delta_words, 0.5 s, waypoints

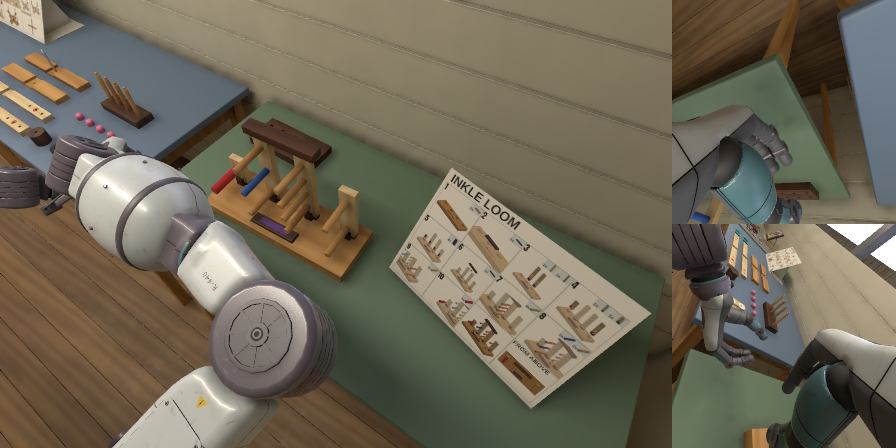R -446 621 579, 19 94 28, -47 -16 87, 27, tips 21 25 153, 22 91 155, 9 54 93. L -577 728 723, 53 3 85, -34 -91 24, 45, tips 22 -25 153, 34 -91 155, 9 -91 154. Base. Camera 1637, -2 81 59, 100 3 0

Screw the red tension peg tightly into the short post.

done
